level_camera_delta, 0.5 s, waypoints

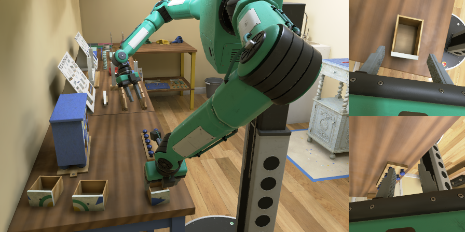R -185 491 1398, 37 86 -34, 67 1 74, 41. L -35 546 773, -16 84 52, 96 0 29, 79. Base. Camera 625, 0 39 92, 100 -1 0

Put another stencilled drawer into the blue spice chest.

R500500500 L496555507 B500500500
